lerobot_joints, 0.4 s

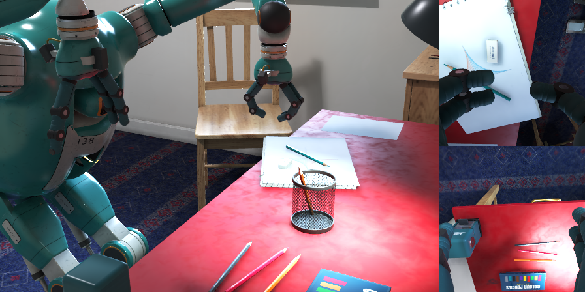R joints 124 100 -66 110 113 -106 -47, 436 -348 245, 0 0 -100, 0 100 0, 126, tips 0 -75 146, 12 74 147, -12 74 147. L joints 141 66 -106 100 -68 76 -120, 531 163 122, 0 0 -100, -100 -4 0, 35, tips 0 27 129, 12 -25 130, -12 -25 131. Torso joints 330. Camera 1021 -972 536, -45 81 -36, 88 48 -2
{"right_j1.pos": 124.2, "right_j2.pos": 100.0, "right_j3.pos": -66.4, "right_j4.pos": 110.5, "right_j5.pos": 113.0, "right_j6.pos": -106.0, "right_j7.pos": -46.7, "right_grip.pos": 100, "right_thumb_x.pos": 0.0, "right_thumb_y.pos": -74.9, "right_thumb_z.pos": 145.6, "right_index_x.pos": 11.5, "right_index_y.pos": 73.6, "right_index_z.pos": 146.7, "right_middle_x.pos": -11.5, "right_middle_y.pos": 73.6, "right_middle_z.pos": 146.7, "left_j1.pos": 140.9, "left_j2.pos": 65.7, "left_j3.pos": -105.5, "left_j4.pos": 100.3, "left_j5.pos": -68.5, "left_j6.pos": 75.5, "left_j7.pos": -120.4, "left_grip.pos": 27, "left_thumb_x.pos": 0.0, "left_thumb_y.pos": 26.7, "left_thumb_z.pos": 129.5, "left_index_x.pos": 11.5, "left_index_y.pos": -24.9, "left_index_z.pos": 130.4, "left_middle_x.pos": -11.5, "left_middle_y.pos": -25.1, "left_middle_z.pos": 130.7, "t1.pos": 329.7}

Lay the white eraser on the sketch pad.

{"done": true}
